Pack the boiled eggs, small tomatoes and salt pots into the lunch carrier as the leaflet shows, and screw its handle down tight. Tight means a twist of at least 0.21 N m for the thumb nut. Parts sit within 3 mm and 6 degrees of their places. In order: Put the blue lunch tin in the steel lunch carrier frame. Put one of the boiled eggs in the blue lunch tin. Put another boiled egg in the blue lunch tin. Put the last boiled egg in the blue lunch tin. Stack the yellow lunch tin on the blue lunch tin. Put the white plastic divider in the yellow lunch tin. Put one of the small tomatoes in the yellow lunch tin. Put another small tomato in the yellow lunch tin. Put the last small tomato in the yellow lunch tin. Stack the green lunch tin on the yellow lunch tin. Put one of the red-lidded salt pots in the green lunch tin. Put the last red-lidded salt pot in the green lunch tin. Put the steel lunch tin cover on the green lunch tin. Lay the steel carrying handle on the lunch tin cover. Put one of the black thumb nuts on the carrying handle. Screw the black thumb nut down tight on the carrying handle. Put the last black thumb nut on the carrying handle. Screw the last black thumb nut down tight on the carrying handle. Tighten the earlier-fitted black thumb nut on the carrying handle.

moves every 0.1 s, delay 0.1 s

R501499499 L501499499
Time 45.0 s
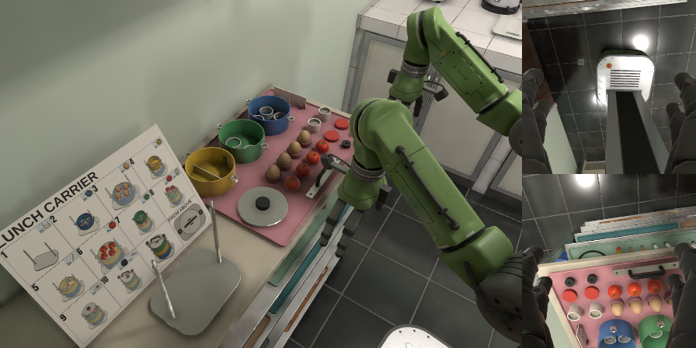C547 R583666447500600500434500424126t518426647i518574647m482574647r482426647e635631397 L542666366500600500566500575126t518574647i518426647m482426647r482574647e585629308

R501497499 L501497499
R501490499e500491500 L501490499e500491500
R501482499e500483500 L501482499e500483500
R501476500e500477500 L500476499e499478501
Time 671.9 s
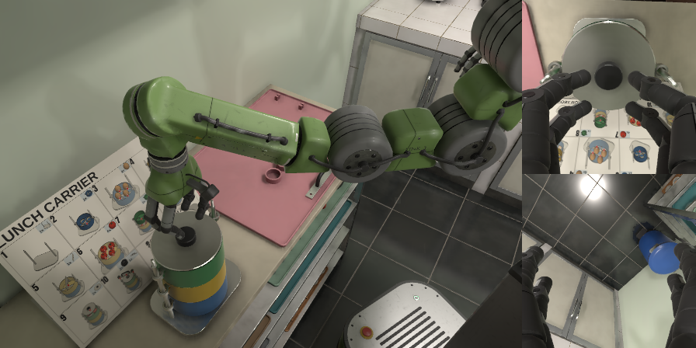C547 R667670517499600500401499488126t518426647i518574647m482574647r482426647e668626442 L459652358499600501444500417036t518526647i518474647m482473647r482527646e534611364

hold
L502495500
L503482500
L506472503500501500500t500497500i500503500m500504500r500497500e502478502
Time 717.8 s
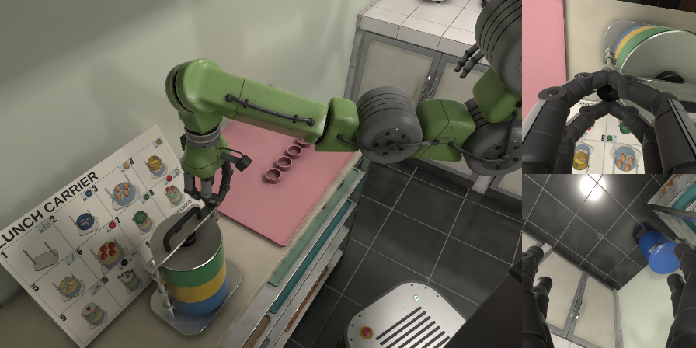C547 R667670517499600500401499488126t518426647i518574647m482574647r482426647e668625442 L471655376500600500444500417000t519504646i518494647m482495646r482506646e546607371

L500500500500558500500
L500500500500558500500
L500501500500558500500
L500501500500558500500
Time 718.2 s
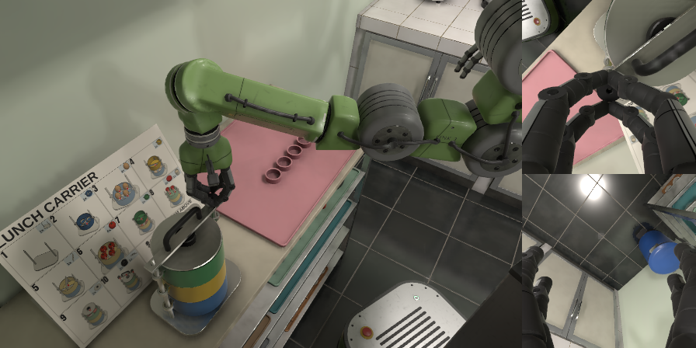C547 R667670517499600500401499488126t518426647i518574647m482574647r482426647e668625442 L471655375500600500401500485000t518504646i518494647m482495646r482506646e546604371

L501500499500558501500
L501500499501558501500
L501500499501557500500
L501500499500557500500
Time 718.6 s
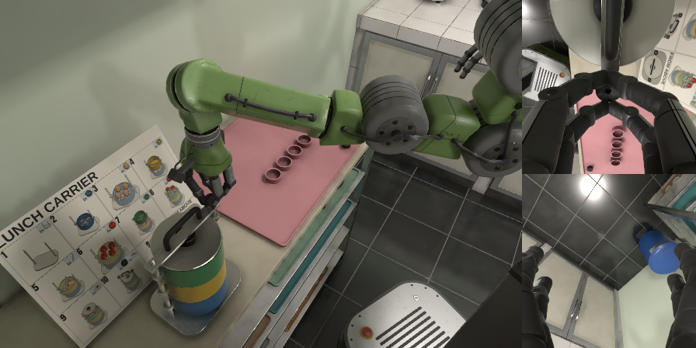C547 R667670517499600500401499488126t518426647i518574647m482574647r482426647e668625442 L471655375500600500422500563000t518504646i518494647m482495646r482506646e547601371

L501500500500558500500
L501500500500558500500
L500500500500558500500
L501500500500554500500
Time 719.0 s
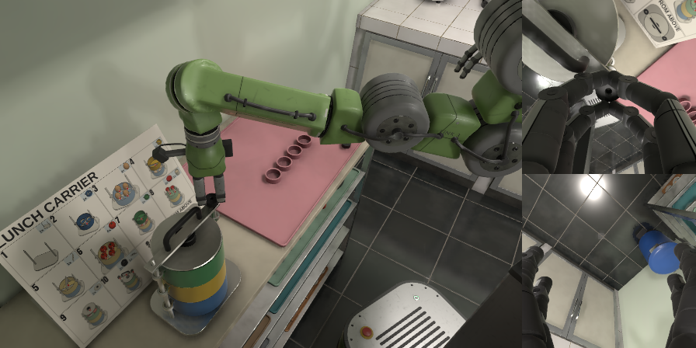C547 R667670517499600500401499488126t518426647i518574647m482574647r482426647e668625442 L471655375500600500494500600000t518504646i518494647m482495646r482506646e547600371

L501500500500535500500
hold
hold
hold
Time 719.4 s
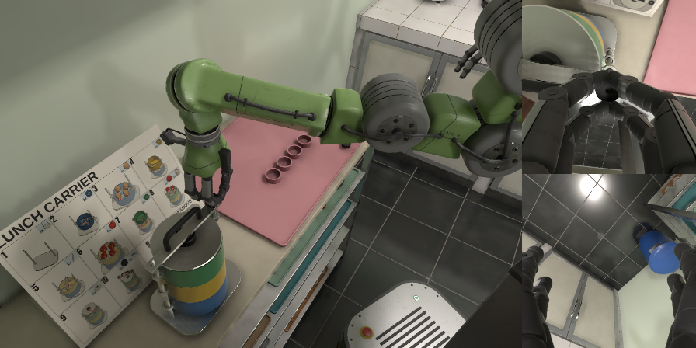C547 R667670517499600500401499488126t518426647i518574647m482574647r482426647e668625442 L471655375500600499544500590000t518504646i518494647m482495646r482506646e547600371

L500497499e499503500
L500494499500497500500
L501494499500478500500t500490495i500516492m500514493r500486493
L501496500500457501500t500489494i500518491m500516492r500484492
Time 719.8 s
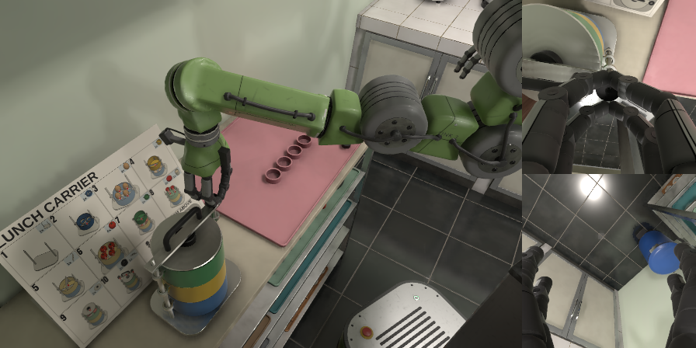C547 R667670517499600500401499488126t518426647i518574647m482574647r482426647e668626442 L471654375500600499540500592000t518504646i518494647m482495646r482506646e547601371

L502499499500445500500m500517491
L501499499500443500500
L501499499500443500500r500483492
L501500499500443500500
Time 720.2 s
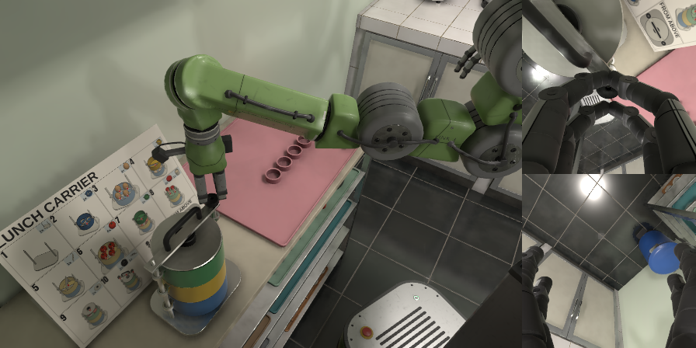C547 R667670517499600500401499488126t518426647i518574647m482574647r482426647e668626442 L471653375500600500465500594000t518504646i518494647m482495646r482506646e546605371

L501500499500443500500
L501499500500443500500
L501499500500444500500
L501499499500444500500
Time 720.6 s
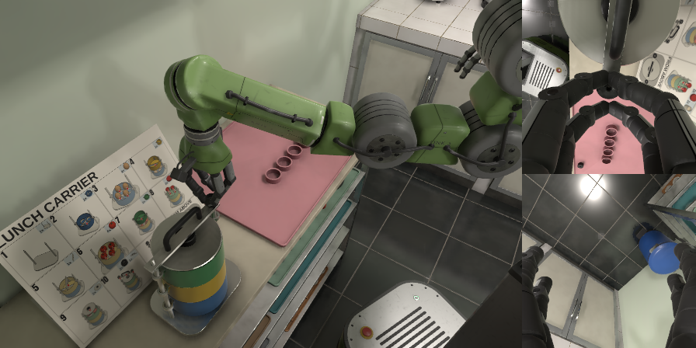C547 R667670517499600500401499488126t518426647i518574647m482574647r482426647e668626442 L471653375500600500408500538000t518504646i518494647m482495646r482506646e545609371

L501499499500444500500e499506500
L501499499500443500500
L501499500500443500500e500501500
L501500499500443500500e500500500
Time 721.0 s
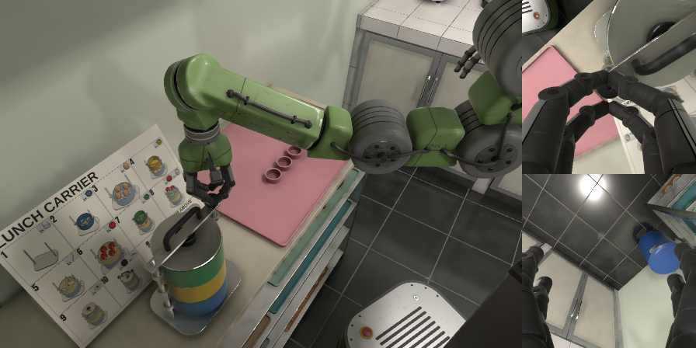C547 R667670517499600500401499488126t518426647i518574647m482574647r482426647e668626442 L471653375500600500409500459000t518504646i518494647m482495646r482506646e544613371

L501500499500444500500e500498500
L501500499500443500500e500500500
L501498500500443500500e499500500
L501499500500443500500e499501500
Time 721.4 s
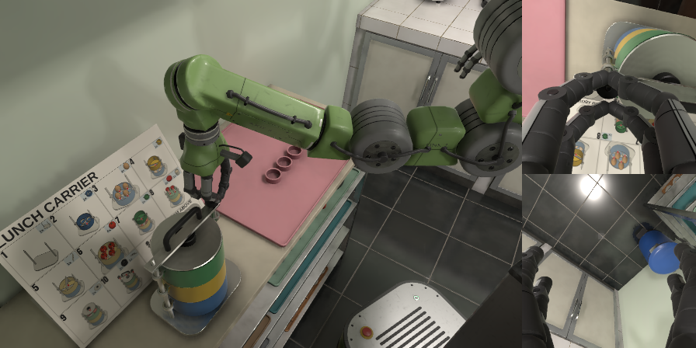C547 R667670517499600500401499488126t518426647i518574647m482574647r482426647e668625442 L471653376500600500467500406000t518504646i518494647m482495646r482506646e544612371

L501499499500443500500e500500500
L501499499500443500500e500500500
L501499499500443500500e501500500
L501499499500443500500e501500500
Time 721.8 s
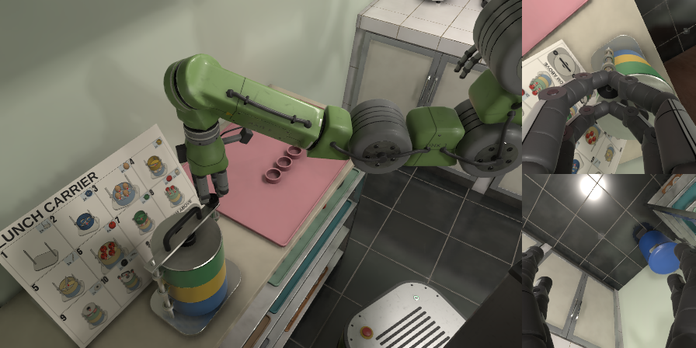C547 R667670517499600500401499488126t518426647i518574647m482574647r482426647e668625442 L470653376500600500546500411000t518504646i518494647m482495646r482506646e544613371

L501499499500443500500e500500500
L501499499500444500500e501500500
L501499499500443501500e501500500
L501499499500447501500
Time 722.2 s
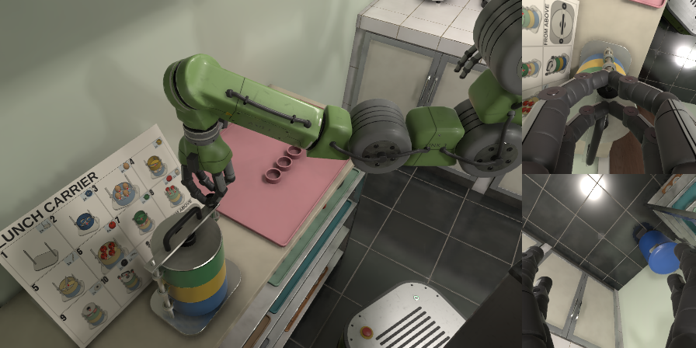C547 R667670517499600500401499488126t518426647i518574647m482574647r482426647e668625442 L470653375500600499596500472000t518504646i518494647m482495646r482506646e544612371

L501499500501466500500
L501499500501487500500
hold
L502500499500500500500
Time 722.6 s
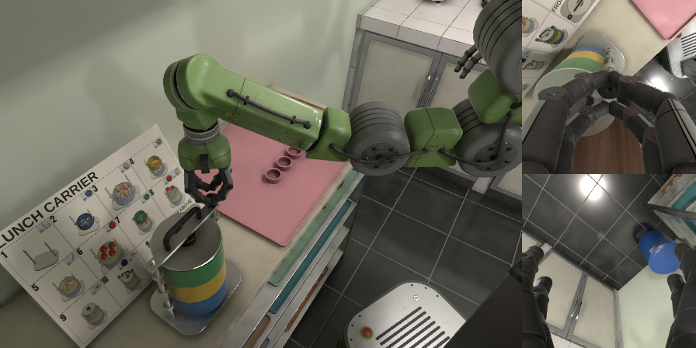C547 R667670517499600500401499488126t518426647i518574647m482574647r482426647e668625442 L470653375500600500599500513000t518504646i518494647m482495646r482506646e544614371

hold
L501503499
L501507500500504500500
Re500501500 L501506500500521500500e503498500
L501502500500541501500
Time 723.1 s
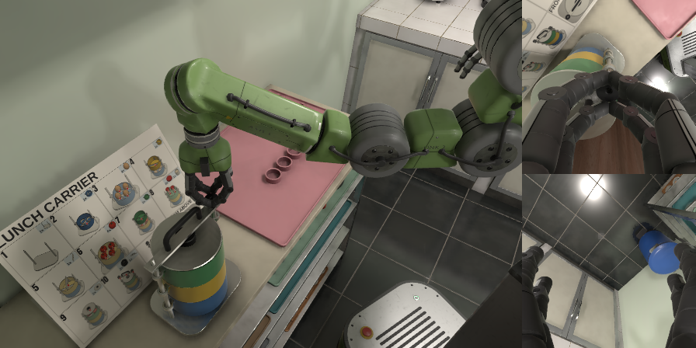C547 R667670517499600500401499488126t518426647i518574647m482574647r482426647e668625442 L470655375500600500600500508000t518504646i518494647m482495646r482506646e544615371

L501501500500552500500
L501501500500553500500
L501501500500553500500
L501501500500554500500
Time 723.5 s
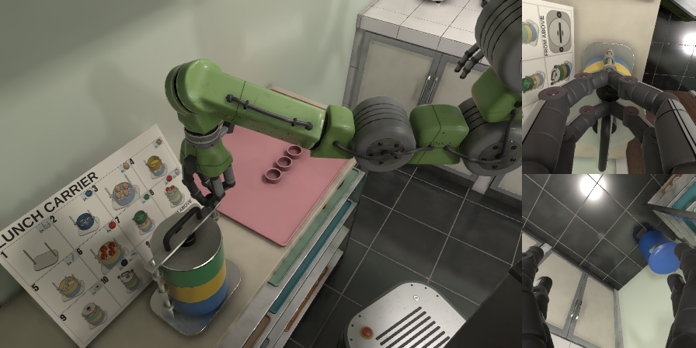C547 R667670517499600500401499488126t518426647i518574647m482574647r482426647e668626442 L470655375499600500581500441000t518504646i518494647m482495646r482506647e545611371

L501501500500554500500
L501501499500554500500
L501501499500554500500e500498500
L501501499500553500500
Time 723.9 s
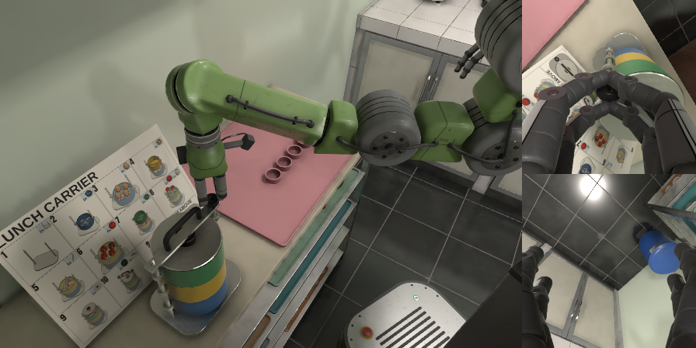C547 R667670517499600500401499488126t518426647i518574647m482574647r482426647e668626442 L471655376499600500516500401000t518504646i518494647m482495646r482506647e546608371

L501501499500553500500e500500500
L501501499500554500500e500501500
L501501499500554500500
L501501499499553500500e499500501
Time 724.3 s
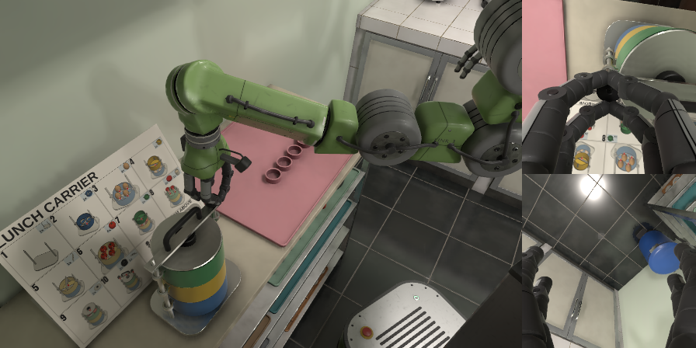C547 R667670517499600500401499488126t518426647i518574647m482574647r482426647e668626443 L471655376500600501443500418000t518504646i518494647m482495646r482506647e546608371

L501501499499553500500
L501501500500553500500
L501501500500554500500
L501501499500553500500
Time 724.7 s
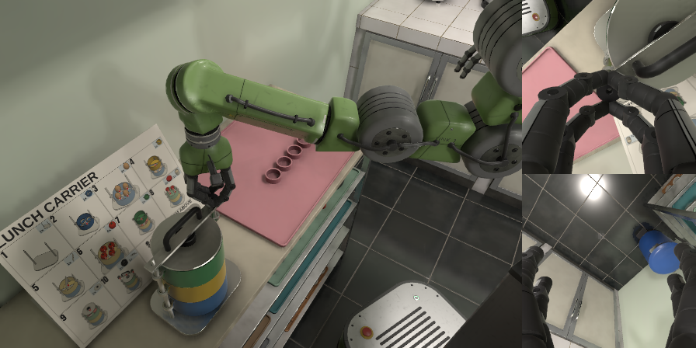C547 R667670517499600500401499488126t518426647i518574647m482574647r482426647e668626443 L471655375500600500402500479000t518504646i518494647m482495646r482506647e547606371

L500501499500554500500
L500501499500553500500
L501501500500553500500
L501501500500553500500
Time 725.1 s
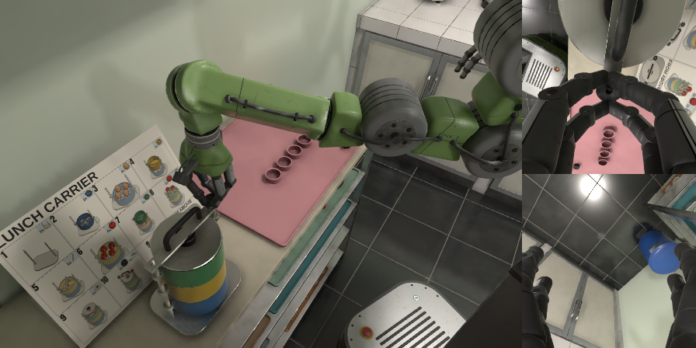C547 R667670517499600500401499488126t518426647i518574647m482574647r482426647e668626443 L471655375500600500415500553000t518504646i518494647m482495646r482506647e547602371

L500501500500554500500
L500501500500550500500
L501501500500533500500
hold
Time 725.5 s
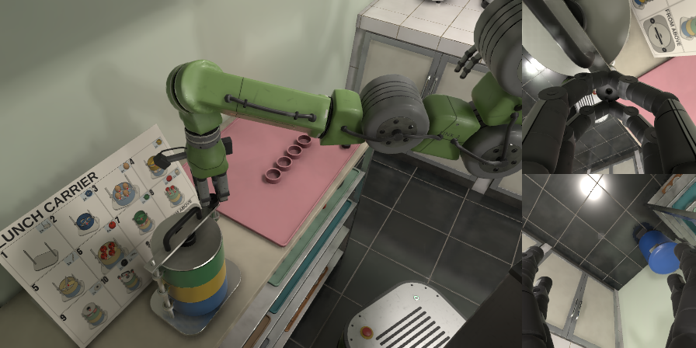C547 R667670517499600500401499488126t518426647i518574647m482574647r482426647e668626443 L471655375500600500471500596000t518504646i518494647m482495646r482506647e547601371

hold
hold
L500497500e499503500
Re500500500 L500494500501496500500e498506500
L500494500500479500500t500490496i500516492m500514493r500485493
